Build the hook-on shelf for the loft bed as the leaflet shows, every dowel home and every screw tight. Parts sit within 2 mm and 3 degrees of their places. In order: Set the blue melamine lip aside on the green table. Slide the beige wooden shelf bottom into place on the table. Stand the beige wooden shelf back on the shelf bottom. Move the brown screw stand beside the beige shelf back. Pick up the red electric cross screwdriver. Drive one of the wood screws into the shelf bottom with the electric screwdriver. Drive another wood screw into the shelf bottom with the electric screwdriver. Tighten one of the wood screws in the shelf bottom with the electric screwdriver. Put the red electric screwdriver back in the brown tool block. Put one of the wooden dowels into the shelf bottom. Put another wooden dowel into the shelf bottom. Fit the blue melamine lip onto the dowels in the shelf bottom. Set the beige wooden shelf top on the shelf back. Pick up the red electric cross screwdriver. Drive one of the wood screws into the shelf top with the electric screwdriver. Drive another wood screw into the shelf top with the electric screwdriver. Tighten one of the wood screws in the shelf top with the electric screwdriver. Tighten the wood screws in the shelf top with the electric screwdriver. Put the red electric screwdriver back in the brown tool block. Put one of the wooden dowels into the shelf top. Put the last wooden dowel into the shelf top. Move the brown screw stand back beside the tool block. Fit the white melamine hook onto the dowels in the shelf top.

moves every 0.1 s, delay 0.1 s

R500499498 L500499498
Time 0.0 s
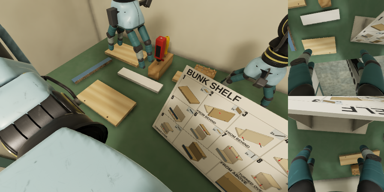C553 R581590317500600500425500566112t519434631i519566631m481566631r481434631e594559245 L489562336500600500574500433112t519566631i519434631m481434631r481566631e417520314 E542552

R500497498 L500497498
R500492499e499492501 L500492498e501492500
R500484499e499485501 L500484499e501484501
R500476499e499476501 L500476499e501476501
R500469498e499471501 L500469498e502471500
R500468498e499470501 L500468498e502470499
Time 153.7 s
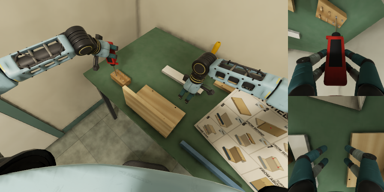C558 R556646337500600500433500426040t519472631i519528631m481528631r481472631e602573279 L458609378516573566403501523034t519525630i519474631m481475631r481525631e392570290 E508558

L500496499i501552461m501551462r501450465
L500488499i501552461m501551462r501450465
L500481498i501552461m501551462r501450465
L501477498i501552461m501551462r501450465
L501476498i501552461m501551462r501450465
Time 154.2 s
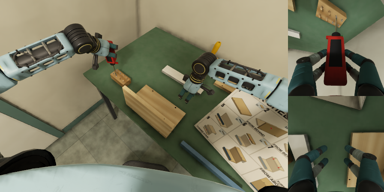C559 R556646336500600500433500426040t519472631i519528631m481528631r481472631e602573278 L458607377516574566403501523034t519525630i519474631m481475631r481525631e392570290 E508558

L500474499i501552461m501551462r501450465
L500472499i501552461m501551462r501450465
L500474498i501552461m501551462r501450465
L500478498i501552461m501551462r502450465
L500486498i501552461m501551462r502450465
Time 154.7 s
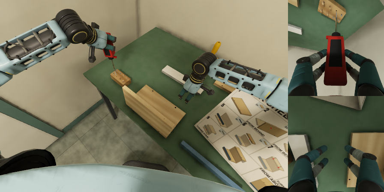C559 R556646336500600500433500426040t519472631i519528631m481528631r481472631e602573278 L458597377516574566403501523034t519525630i519474631m481475631r481525631e392567291 E508558

L500492498i501552461m501551462r502450465
Li501552461m501551462r502450465
Li501552461m501551461r502450465
Li501552461m501551461r502450465
Li501552461m501551461r502450465
R501497498e499495502 L500496498t499466484i501552461m501551461r502450465e500496500
R501490498e499488502 L500490498i501552461m501551461r502450465e500489500
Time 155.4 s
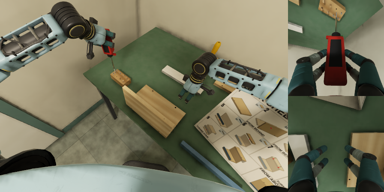C558 R556646336500600500433500426040t519472631i519528631m481528631r481472631e602573278 L458594377516573566403501523034t519525630i519474631m481475631r481525631e392566291 E508558

R501482499e499480502 L500481499i501551461m502551461r502450465e500481501
R500477499e498477501 L500476498i501551461m502551461r502450465e501477501
R500478498e498479501 L500476498i501551461m501551461r502450465e501478501
R500484498 L500483498i501551461m501551461r502450465
Li501551461m501551461r502450465
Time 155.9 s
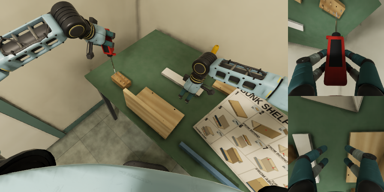C558 R556645336500600500433500426040t519472631i519528631m481528631r481472631e602572278 L458594377516573566403501523034t518525630i519474631m481474631r481525631e392565291 E508558

L501497499i501551461m501551461r502450465
Li501551461m501551461r502450465
Li501551461m501551461r502450465
Li501551461m501551461r502450465
Li501551461m501551461r502450465
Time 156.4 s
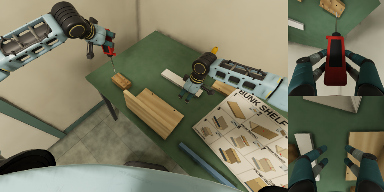C559 R556645336500600500433500426040t519472631i519528631m481528631r481472631e603572278 L458594377516574566403501523034t518525630i519474631m481474631r481525631e392566291 E508558

Li501551461m501551461r501450465
R502500499 Li501551461m501551461r501450465 B499500502
R505500498500501500500 Li501551461m501551461r501450465 B499500505
R508500498500502500500 Li501551461m501551461r501450465 B498500508
R511499497 Li501551461m501551461r501450465 B497500511
R514499497500503500500 Li501551461m501551461r501450465 B496500513
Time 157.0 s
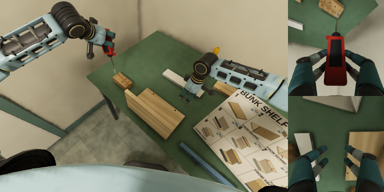C559 R557646336500600500432500427040t519472631i519528631m481528631r481472631e603572277 L458594377516574566403501523034t518525630i519474631m481474631r481525631e392565291 E508558

R516499496500504500500 Li501551461m501551461r501450465 B495500516
R518499495500505500500 Li501551461m501551461r501450465 B495500518
R520499495500505500500 Li501551461m501551461r501450465 B494500521
R522499494500505500500 Li501551461m501551461r501450465 B494500522
R524499494500505500500 Li501551461m501551461r501450465 B493500523
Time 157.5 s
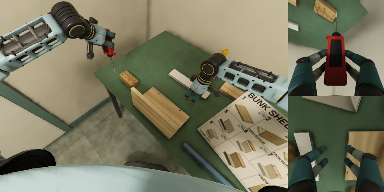C559 R564645335500600500428500431040t519472631i519528631m481528631r481472631e607571274 L458594377516573566403501523034t518525630i519474631m481474631r481525631e392565292 E508558

R524499493500505500500 Li501551461m501551461r501450465 B493500524
R525499493500506500500 Lt501466484i501551461m501551461r501450465 B493500525
R525500492500506500500 Li501551461m501551461r501450465 B493500525
R525500492500506499500 Li501551461m501551461r501450465 B493500524
R523500491500505499500e509494489 Li501551461m501551461r501450465 B493500523
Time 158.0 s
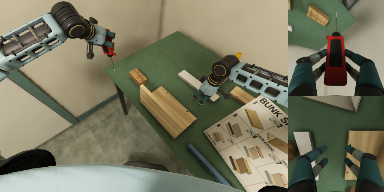C558 R575645333500600500422499437040t519472631i519528631m481528631r481472631e612571268 L458594377516573566403501523034t519525630i519474631m481475631r481525631e392566292 E508558

R522499491500505500500 Li501551461m501551461r501450465 B494500522
R521499492500505500500 Li501551461m501551461r501450465 B494500521
R519500493500505500500 Li501551461m501551461r501450465 B494500519
R517500493500504500500 Li501551461m501551461r501450465 B495500517
R514499493500504500500 Li501551461m501551461r501450465 B496500514
